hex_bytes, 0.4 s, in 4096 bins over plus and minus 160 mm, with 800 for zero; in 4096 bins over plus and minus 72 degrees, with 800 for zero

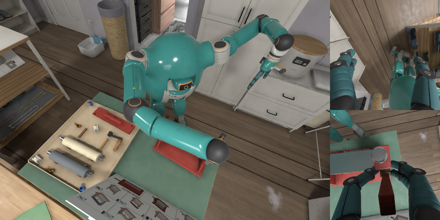R 222 649 239, 22 93 30, 82 -1 -57, 22, tips 0 -21 146, 12 18 146, -12 19 146. L 554 600 658, 0 100 0, -76 0 -65, 126, tips 0 75 145, 12 -74 147, -12 -74 147. Base. Camera 782, 4 81 58, 100 -5 0

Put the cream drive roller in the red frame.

800800800800800800B868007C380080084D80A80084D80A800800800800800800000800800800800800800800800800800800800
